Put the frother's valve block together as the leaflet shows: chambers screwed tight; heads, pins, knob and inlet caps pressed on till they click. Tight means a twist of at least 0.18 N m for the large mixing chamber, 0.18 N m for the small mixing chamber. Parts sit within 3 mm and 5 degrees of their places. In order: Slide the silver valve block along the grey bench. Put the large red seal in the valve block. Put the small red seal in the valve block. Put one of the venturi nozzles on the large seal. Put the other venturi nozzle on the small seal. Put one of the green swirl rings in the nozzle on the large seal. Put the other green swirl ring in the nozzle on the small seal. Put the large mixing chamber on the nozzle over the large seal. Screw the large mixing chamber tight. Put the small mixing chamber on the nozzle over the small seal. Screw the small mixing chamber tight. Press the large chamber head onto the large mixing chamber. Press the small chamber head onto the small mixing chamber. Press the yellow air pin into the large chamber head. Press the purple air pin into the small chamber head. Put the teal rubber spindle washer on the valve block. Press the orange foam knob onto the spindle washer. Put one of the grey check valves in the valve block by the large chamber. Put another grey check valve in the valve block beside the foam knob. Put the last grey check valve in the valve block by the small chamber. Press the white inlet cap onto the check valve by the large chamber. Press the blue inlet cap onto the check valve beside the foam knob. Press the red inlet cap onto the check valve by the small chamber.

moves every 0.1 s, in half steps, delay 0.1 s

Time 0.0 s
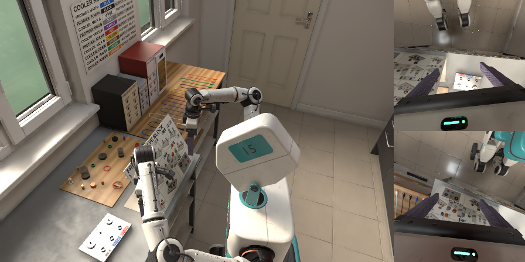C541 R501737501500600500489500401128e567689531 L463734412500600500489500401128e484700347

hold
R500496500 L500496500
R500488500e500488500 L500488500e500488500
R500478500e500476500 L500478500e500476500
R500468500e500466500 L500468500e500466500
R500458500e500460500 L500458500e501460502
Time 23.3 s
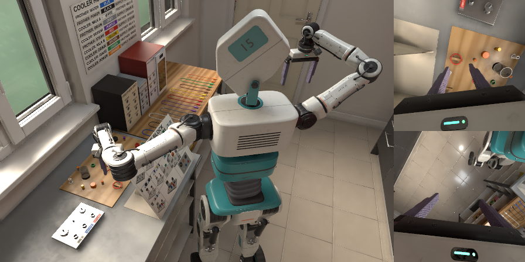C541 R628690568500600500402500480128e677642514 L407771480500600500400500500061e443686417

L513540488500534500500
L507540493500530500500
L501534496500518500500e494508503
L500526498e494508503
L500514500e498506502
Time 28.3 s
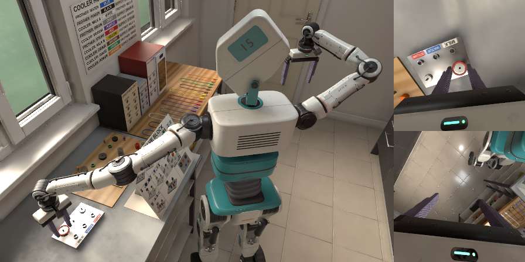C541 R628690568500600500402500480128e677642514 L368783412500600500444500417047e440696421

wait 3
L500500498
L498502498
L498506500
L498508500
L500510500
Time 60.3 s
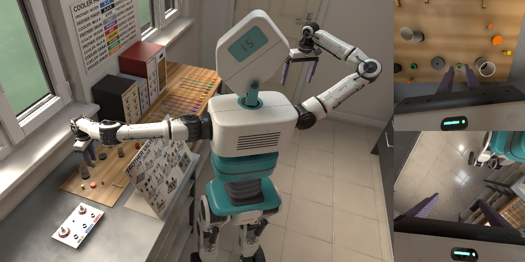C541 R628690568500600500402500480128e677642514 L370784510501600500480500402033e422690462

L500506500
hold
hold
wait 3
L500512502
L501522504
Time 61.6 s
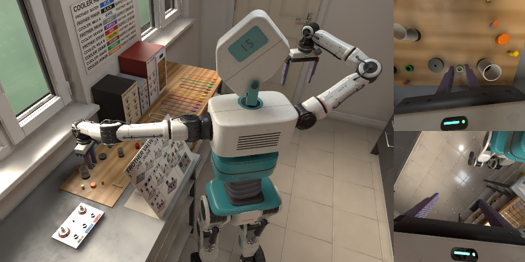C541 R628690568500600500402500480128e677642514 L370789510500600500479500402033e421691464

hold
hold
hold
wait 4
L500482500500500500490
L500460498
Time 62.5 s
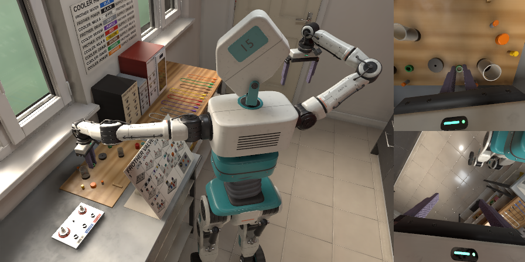C541 R628690568500600500402500480128e677642514 L370789510500600500479500402021e421691464

L501434490500498500500
L501416476498496500500
L500422450498492500500
L498442424500490498500
L496464406500488498500e521494425
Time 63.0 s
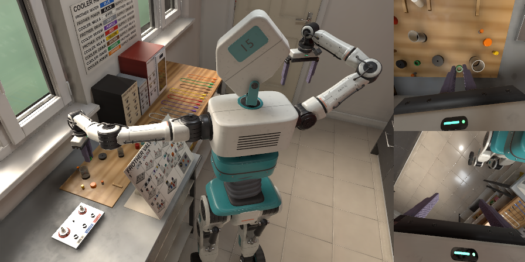C541 R628690568500600500402500480128e677642514 L370771504499600500482500402021e423687453

L497480398500486498500e525496428
L497494396500486498500e528496434
L497500396500486500500e525496442
L497502396500484500500e527498446
L497502396498482500500
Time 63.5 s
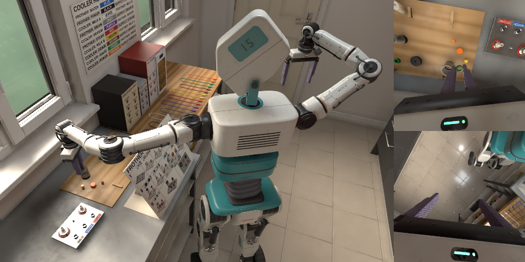C541 R628690568500600500402500480128e677642514 L369766476500600501495501400021e430685434

L497504396498484500500
L497502396500484500500
L494502394500484500500
L496502394498484500500
L497502396498484500500
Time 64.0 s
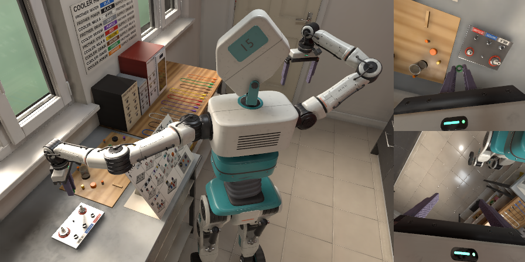C541 R628690568500600500402500480128e677642514 L368766447500600501511501401021e438685422

L495502396500486500500
L495504398500488500500
L496508406498490500500
L499522430498492500500
L498536456498492500500
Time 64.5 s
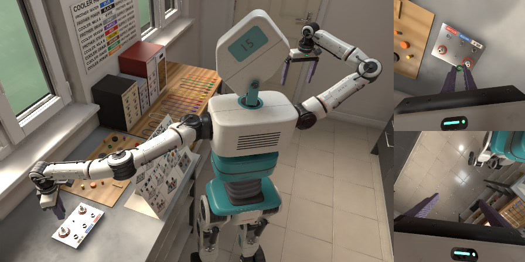C541 R628690568500600500402500480128e677642514 L367768418500600501524500403021e441687418

L497536478
L497526494
L500512500
hold
L500500500
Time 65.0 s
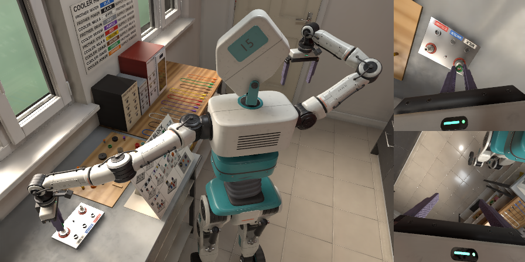C541 R628690568500600500402500480128e677642514 L367775412500600500527500404021e440691420

hold
hold
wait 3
L500502500
L502506500
L500510500
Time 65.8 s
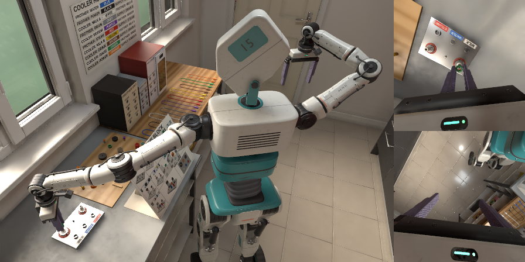C541 R628690568500600500402500480128e677642514 L367775412500600500527500404021e440691420

L500510500
L500510500
L500512498
L500500500
hold
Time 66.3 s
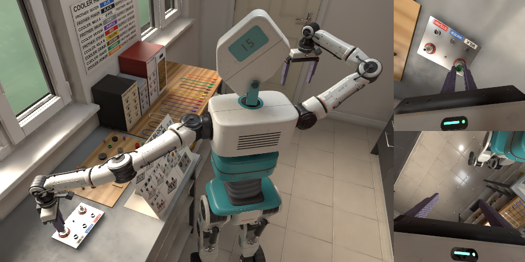C541 R629690568500600500402500480128e677642514 L367777412500600500527500404021e440693420

hold
hold
hold
hold
L500500498
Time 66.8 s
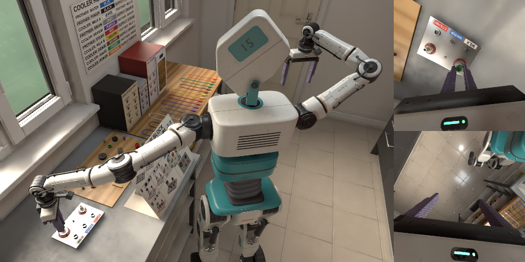C541 R628690568500600500402500480128e677642514 L367777412500600500527500404021e440692420

L500498498
hold
hold
hold
L500504500
L500510500
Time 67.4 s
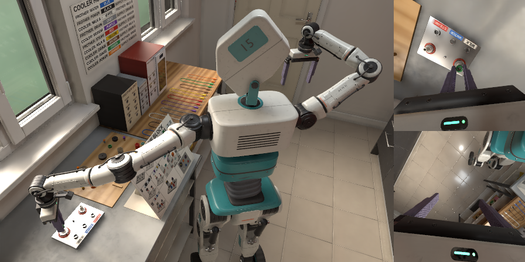C541 R628690568500600500402500480128e677642514 L367777412500600500527500404021e440692420

L500500500
hold
hold
hold
hold
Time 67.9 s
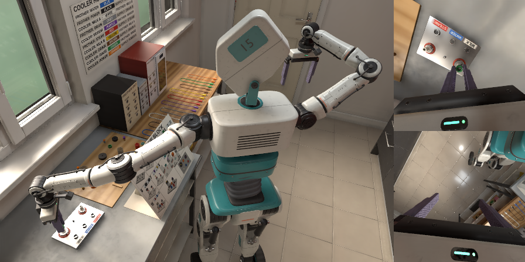C541 R628690568500600500402500480128e677642514 L367777412500600500527500404021e440693420

hold
hold
hold
L500498498
hold
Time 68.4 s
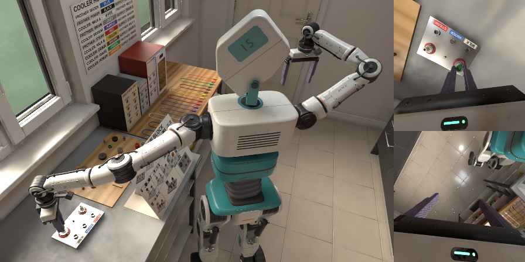C541 R628690568500600500402500480128e677642514 L367777412500600500527500404021e440693420

L502498500
L502502502
L500508500
L500512500
L500500500
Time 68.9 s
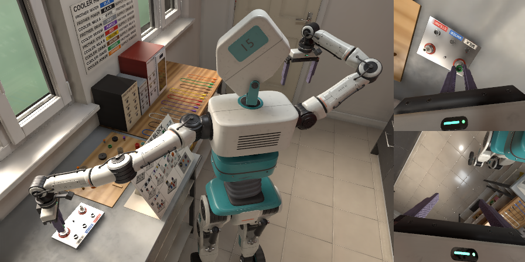C541 R628690568500600500402500480128e677642514 L367777412500600500527500404021e440693420

hold
hold
hold
hold
hold
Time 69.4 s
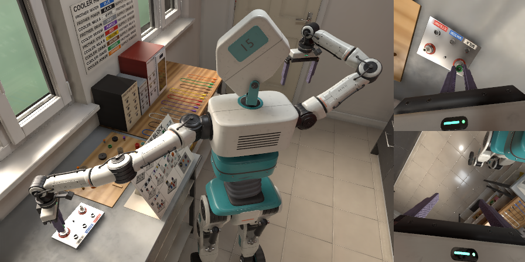C541 R628690568500600500402500480128e677642514 L367777412500600500527500404021e440693420

hold
hold
L500498500
hold
L498500500
L498504500
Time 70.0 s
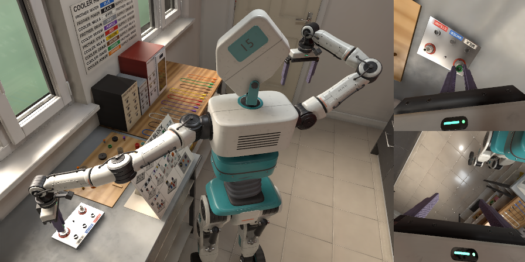C541 R628690568500600500402500480128e677642514 L367777412500600500527500404021e440692420

L500510500
L500512500
L500510500
L498510500
L500512500
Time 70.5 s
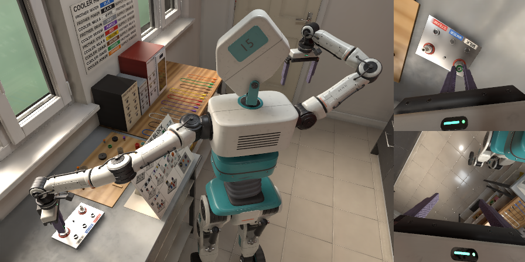C541 R628690568500600500402500480128e677642514 L367779412500600500527500404021e440694420

L500512502
L500510500
L500510500
L500508500
L500504500
